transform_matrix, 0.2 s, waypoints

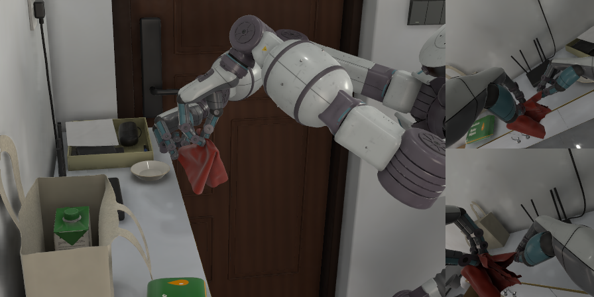R 883 25 1107, 0 89 -47, 100 0 0, 0, tips 22 49 154, 25 66 156, 9 56 78. L 842 97 1174, 0 0 -100, -100 -3 0, 0, tips 23 -48 151, 32 -65 154, 5 -57 152. Camera 1044 1404 1679, -18 -91 -37, -98 19 1
right matrix: 0.001 1.000 -0.003 0.883 0.465 0.002 0.885 0.025 0.885 -0.003 -0.465 1.107; gripper: 0.000; thumb: 0.022 0.049 0.154; index: 0.025 0.066 0.156; middle: 0.009 0.056 0.078
left matrix: 0.028 -1.000 -0.005 0.842 -1.000 -0.028 0.004 0.097 -0.004 0.005 -1.000 1.174; gripper: 0.000; thumb: 0.023 -0.048 0.151; index: 0.032 -0.065 0.154; middle: 0.005 -0.057 0.152

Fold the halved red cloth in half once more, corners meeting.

right thumb: 0.023 0.070 0.146; index: 0.028 0.046 0.148; middle: 0.009 0.055 0.079
left matrix: 0.029 -1.000 -0.005 0.842 -1.000 -0.029 0.004 0.097 -0.004 0.005 -1.000 1.174; thumb: 0.025 -0.071 0.142; index: 0.029 -0.052 0.149; middle: 0.007 -0.049 0.147
